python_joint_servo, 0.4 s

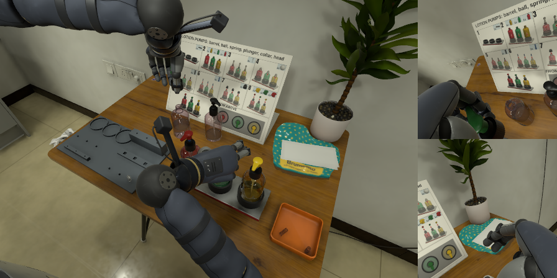R joints 25 11 -54 127 -41 -110 112, 498 -80 172, 76 21 -62, 39 -91 17, 72, tips 15 3 125, 24 90 126, 7 90 125, -10 40 66, -22 39 60. L joints 114 19 -101 95 77 -96 106, 567 69 284, 0 1 -100, -83 -56 0, 21, tips 15 -28 125, 21 -66 125, 5 -63 126, -12 -59 122, -27 -62 109. Torso joints 623. Base. Camera 136 -197 604, 64 27 -72, 37 -93 -1
right.servo_j([0.442, 0.184, -0.945, 2.217, -0.720, -1.927, 1.948])
right.gripper.move(0.072)
right.move_thumb(0.015, 0.003, 0.125)
right.move_index(0.024, 0.090, 0.126)
right.move_middle(0.007, 0.090, 0.125)
right.move_ring(-0.010, 0.040, 0.066)
right.move_little(-0.022, 0.039, 0.060)
left.servo_j([1.988, 0.325, -1.771, 1.653, 1.342, -1.680, 1.855])
left.gripper.move(0.021)
left.move_thumb(0.015, -0.028, 0.125)
left.move_index(0.021, -0.066, 0.125)
left.move_middle(0.005, -0.063, 0.126)
left.move_ring(-0.012, -0.059, 0.122)
left.move_little(-0.027, -0.062, 0.109)
torso.move(0.623)
base.move(0.000, 0.000, 0.000)

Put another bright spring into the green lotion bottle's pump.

right.servo_j([0.118, 0.028, -0.990, 1.991, -1.232, -1.825, 2.453])
right.move_index(0.024, 0.091, 0.126)
right.move_middle(0.007, 0.091, 0.125)
right.move_little(-0.021, 0.039, 0.059)
left.servo_j([1.945, 0.132, -1.744, 1.674, 1.342, -1.690, 1.989])
left.gripper.move(0.006)
left.move_thumb(0.017, -0.048, 0.119)
left.move_index(0.020, -0.052, 0.121)
left.move_middle(0.005, -0.059, 0.125)
left.move_ring(-0.012, -0.060, 0.122)
